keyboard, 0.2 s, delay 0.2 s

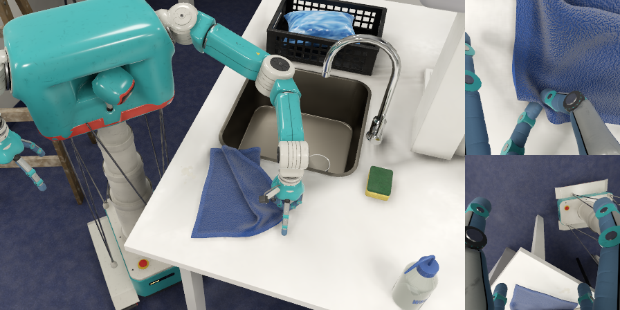R -482 759 620, 0 100 1, 46 0 89, 126, tips 0 -73 123, 72 0 123, 0 72 123, -72 0 123. L 143 1008 707, 0 100 0, -99 0 11, 2, tips 0 6 123, 88 0 115, 0 -9 123, -88 0 115. Camera 1923, 0 75 67, 100 0 0

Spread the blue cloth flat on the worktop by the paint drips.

L> a12 r22 s2 x2 index -3 0 2 ring 3 0 1
